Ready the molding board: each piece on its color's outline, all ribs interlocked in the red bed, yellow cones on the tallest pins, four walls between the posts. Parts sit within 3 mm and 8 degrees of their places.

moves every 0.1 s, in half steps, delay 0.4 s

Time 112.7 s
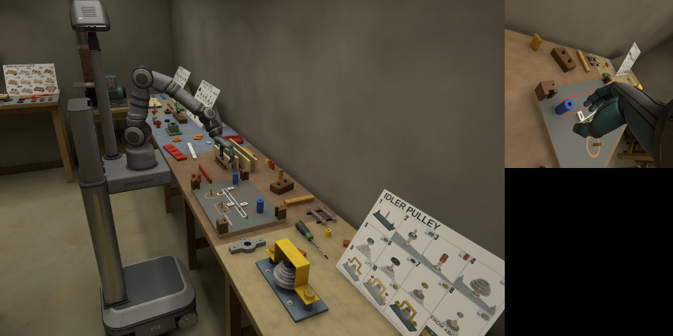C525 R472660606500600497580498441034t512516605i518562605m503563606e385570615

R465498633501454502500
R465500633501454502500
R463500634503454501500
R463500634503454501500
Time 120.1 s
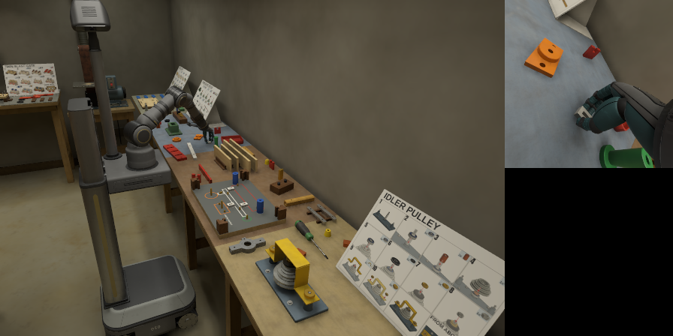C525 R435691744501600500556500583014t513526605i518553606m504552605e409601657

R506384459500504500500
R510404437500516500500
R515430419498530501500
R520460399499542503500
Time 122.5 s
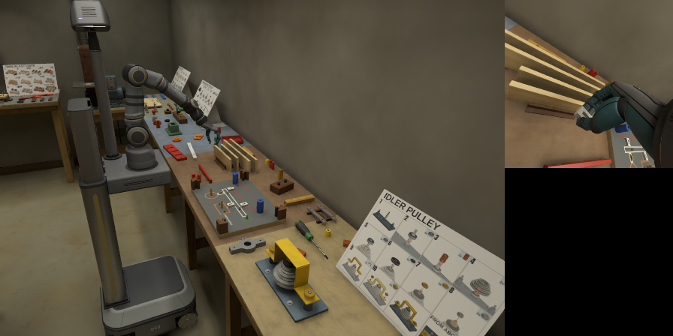C525 R452660657499600500600501490014t513526605i518553606m504552605e374569619

R527502370498548501500
R529500369498548501500
R529498369500548500500
R528500367500546500500
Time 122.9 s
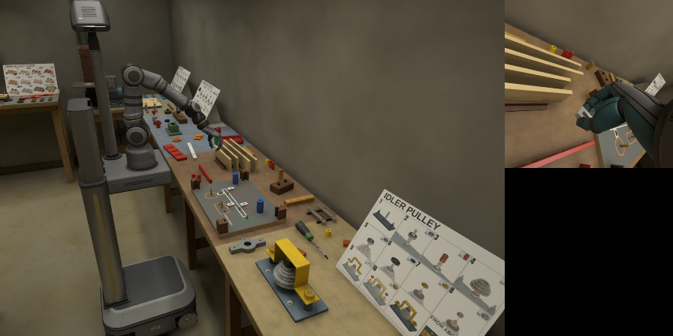C525 R456660637500600500594500466014t513526605i518553606m504552605e373569617

R528502367499546498500
R526504368497546499500
R528506374497546499500
R524516389498544501500
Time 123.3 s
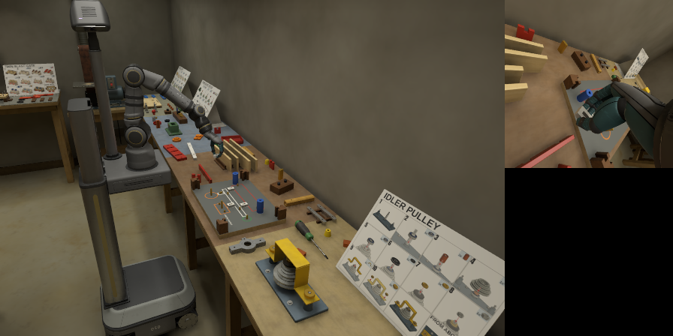C525 R461661617499600500582501443014t513526605i518553606m504552605e376569616

R521526406498540501500
R516538424500528500500t500507498i500495498
R514546439499516498500
R511556452e547516480
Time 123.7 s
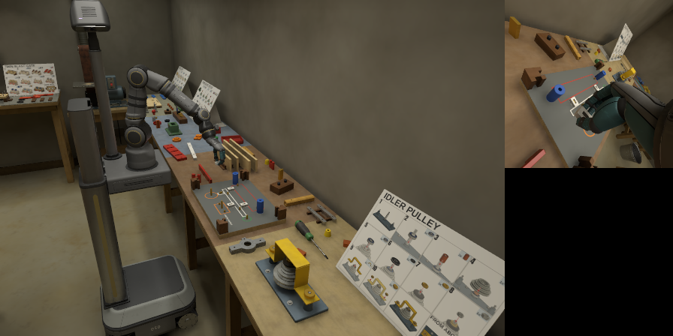C525 R465661596499600500566501424014t513526605i518553606m504552605e382570614

R508562463
R504568471
R503568479500500500500
R501560484
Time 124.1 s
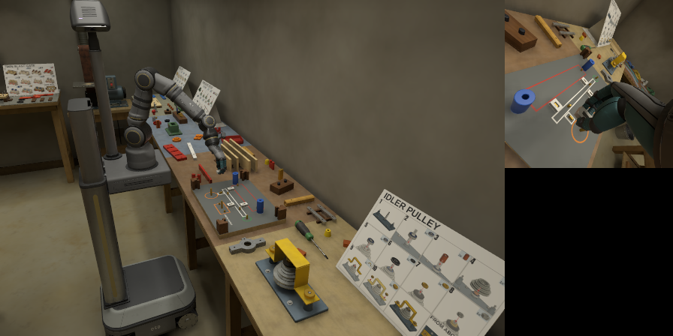C525 R467665584498600500552501415014t513526605i518553605m504552605e391572612

R502546489
R503528493
hold
hold
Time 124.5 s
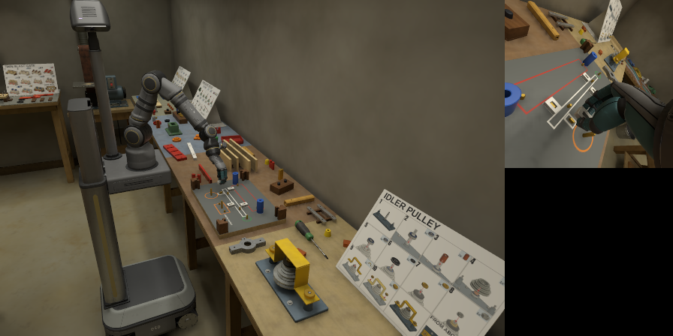C525 R469676578499600500550500414014t512526605i518552605m504552605e399575610

hold
R500500500
hold
hold
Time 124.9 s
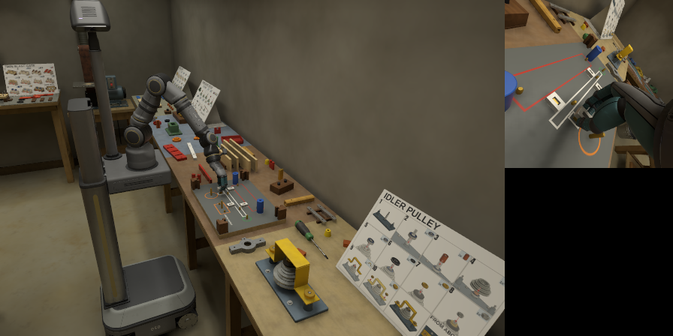C525 R469682576499600500550500414014t512526605i518552605m504552605e403577609

R500504500498502501500
R501508502498504501500
R499510503497506502500
R499512503498506504500
R498514501
R500516500
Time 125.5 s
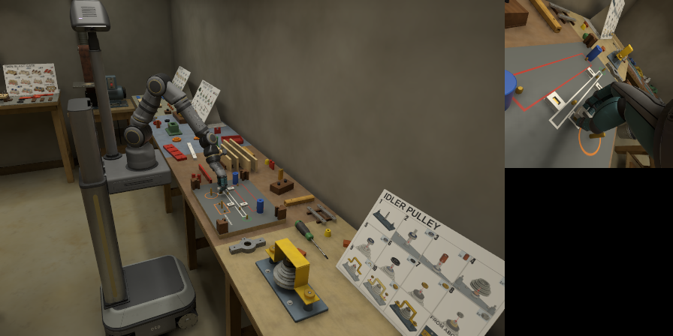C525 R469682576499600499550500413014t512526605i518552605m504552605e403577609

R502516499500502500500
R503514501
R501510502
hold
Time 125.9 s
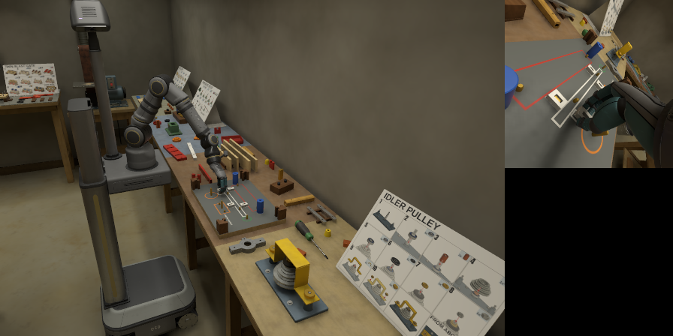C525 R468684576497600498548500412014t512526605i518552605m504552605e405578610

R500502500
hold
hold
hold
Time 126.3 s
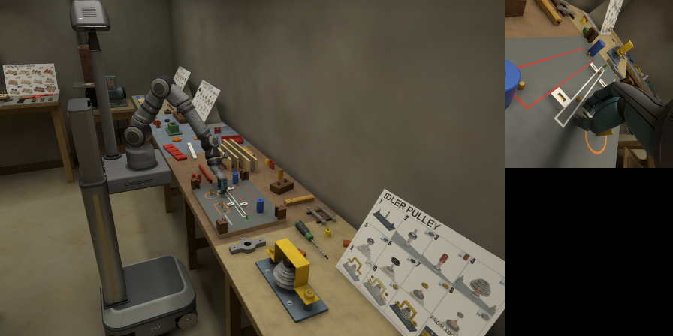C525 R469686577497600498547500412014t512526605i518552605m504552605e407579610

R500500500
hold
R498502501
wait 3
Rt501506498i499496499m500498499
Rt500502500i500499500m500499500
Rt500499500i500501500m500501500
Rt500498500i500501500m500501500
Rt500498500i500502500m500502500
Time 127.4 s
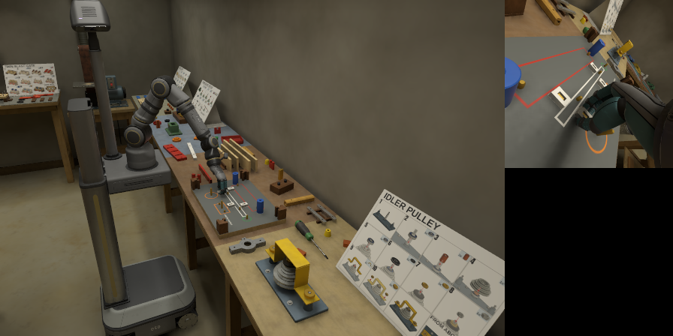C525 R468687577497600498547500412015t513525605i518553605m504553606e407579610

Rt500497500i500503500m500503500
Rt500494500i500507500m500507500
Rt500489500i500511500m500511500
Rt500489500i500512500m500511499
Rt500490500i500510500m500509499
Rt500497500m500503500
Rt500501500m500498500
R502498499i500500501m500499500
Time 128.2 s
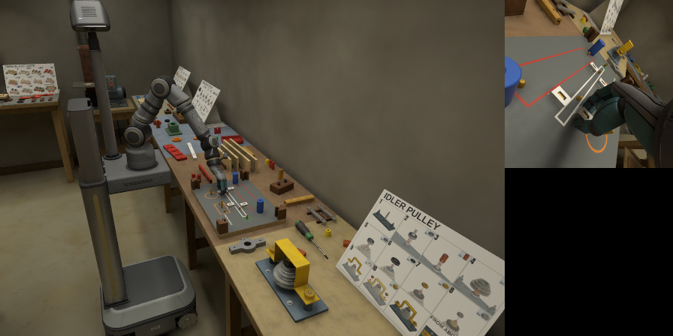C525 R468687577497600498547500412022t513522604i518557605m504557605e407579610

R502492499t501507499i500497500
R502482499t501509499i500495500
R502468499m500499500
R502456499i500496500
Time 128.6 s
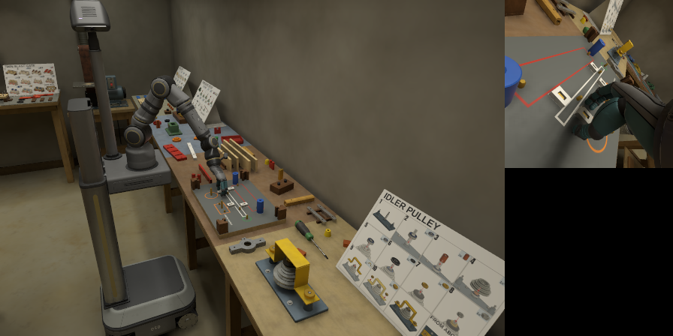C525 R468687577497600498547500412042t512513604i518568605m504566605e407579610

R502452499t499496501i500501500m500500501
R503454501t499494501i500499500m500498500
R501468502m500498500
Ri500499500m500498500
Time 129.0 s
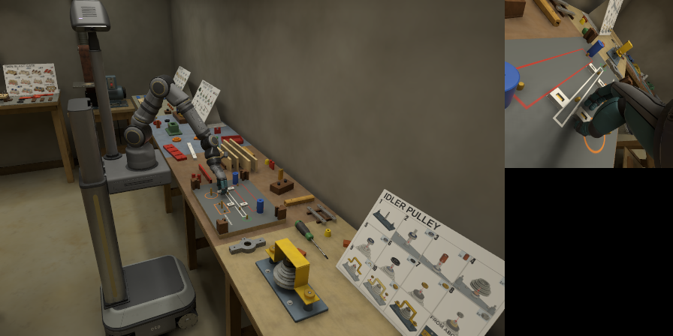C525 R468685577497600498547500412033t513519604i518564605m504566605e405579610

hold
hold
hold
R499482506500494500500
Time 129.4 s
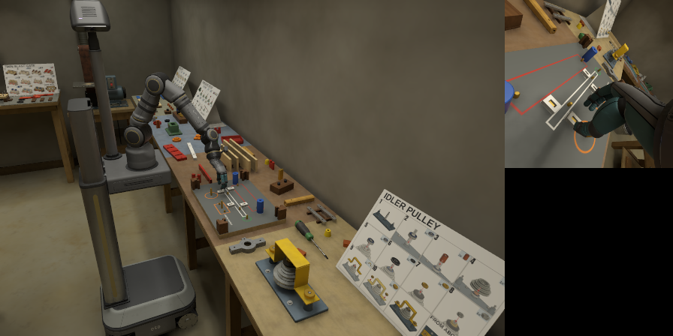C525 R469678577497600498547500412034t513517604i518563605m504564605e401576610

R497464514500488500500
R494442531500480500500
R489430548500472500500
R486430575500466500500
R482440597500462500500
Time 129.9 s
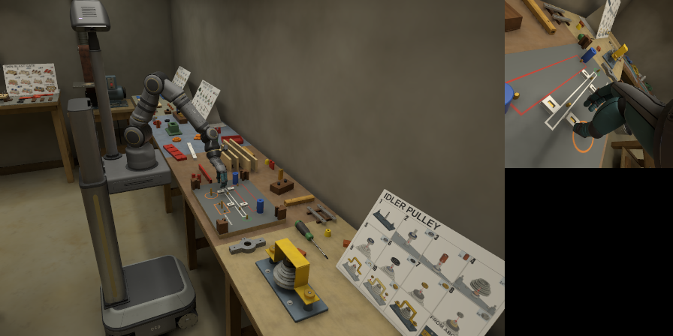C525 R468677577497600498547500412034t513516604i518562605m504563605e400576610

R478458617500462500500
R475474626501464502500
R474486632501464502500
R472492633501464502500i500501500
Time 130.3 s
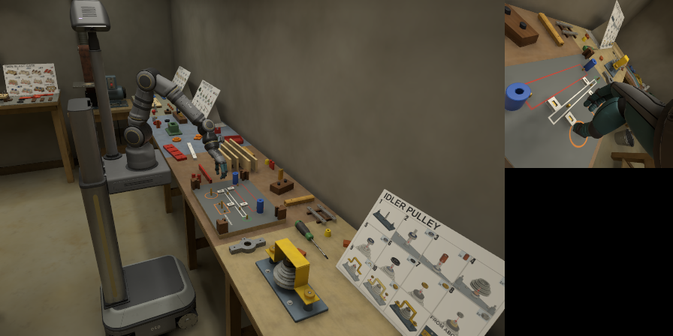C525 R467667583498600498558500419034t513516604i518562605m504563605e390572612

R473494635503464501500
R473496635503464501500
R475496633503464501500
R474496632501464502500t500499500
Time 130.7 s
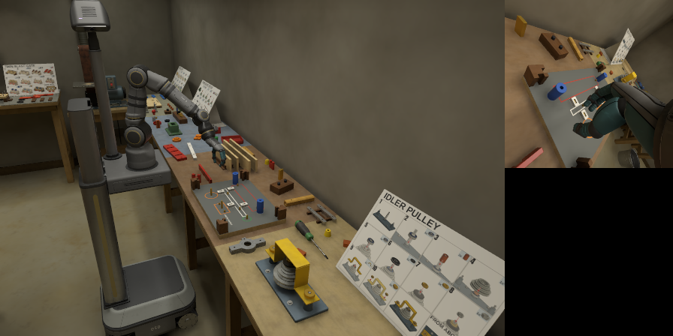C525 R463662601498600497573499432034t513516604i518562605m504563605e380569615

R471498631501464502500
R467498632500464500500
R461500631502464499500
R454502628503464501500
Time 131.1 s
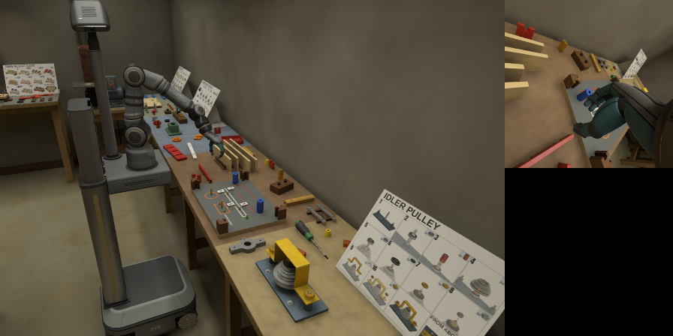C525 R459661622499600498585500447035t513516604i518563605m504563605e375569617

R448504625503464501500
R440504621503464501500m500501500
R433506618503464501500
R431506615501464502500
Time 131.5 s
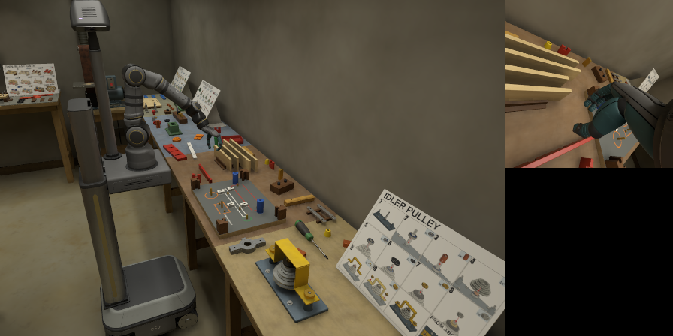C525 R455660640499600497593500463035t512515604i518563605m504563605e374569618

R429508612501464502500
R429508612500464500500
R426510611502464499500
R426510611503464501500i500501500
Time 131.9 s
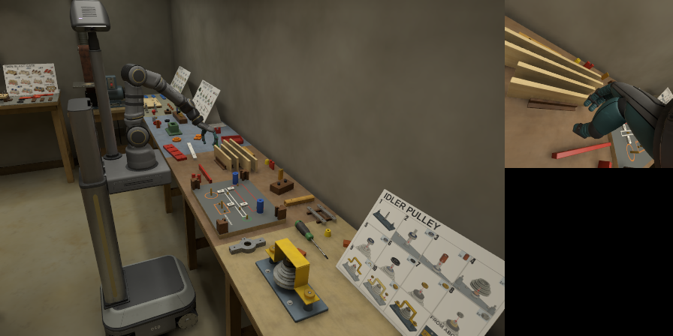C525 R445661662500600498599500483036t512515604i518563605m504564605e374569620

R426512611503464501500
R428516607501462502500
R432528600501464502500e554518543
R442542588503466501500
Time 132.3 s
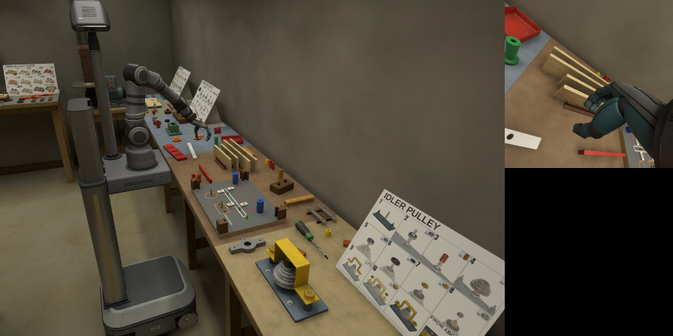C525 R434662679500600498600500503036t512515604i518563605m504564605e376569622

R454558570
R462568555503486501500
R473574535
R481574522
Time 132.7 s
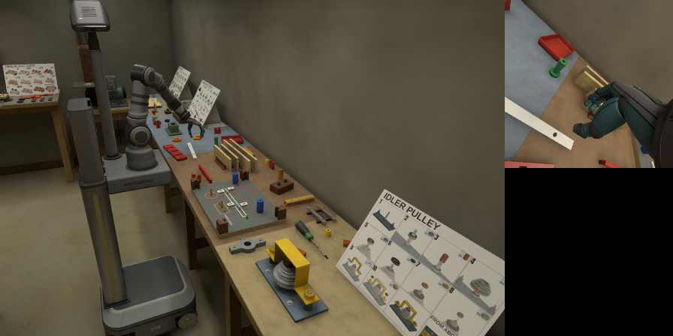C525 R424664694501600498598500520036t512515604i518564605m504564605e382571628

R489564512
R495550506
hold
R500514500
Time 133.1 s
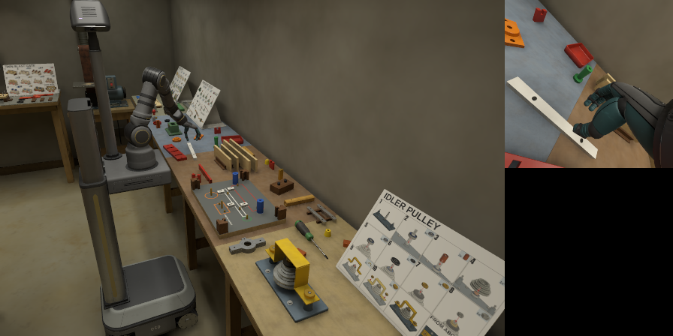C525 R416674706501600499595500532036t512515604i518564605m504564605e391576637

hold
hold
hold
hold
